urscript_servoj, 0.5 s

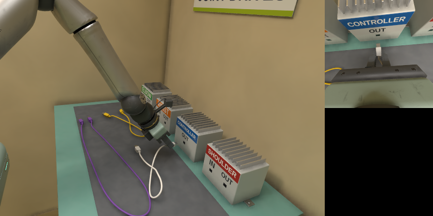R joints -30 42 -27 114 145 13 -127, 639 69 49, 62 -1 -78, -1 -100 0, 15. Torso joints 504. Camera 301 -509 484, 42 81 -41, 90 -43 8
servoj([-0.5259, 0.7282, -0.4633, 1.9885, 2.5229, 0.2231, -2.2093])
rq_move(220)
set_torso([0.504])

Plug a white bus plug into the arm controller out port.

servoj([-0.5276, 0.7392, -0.4674, 1.9801, 2.5157, 0.2302, -2.1989])
rq_move(237)
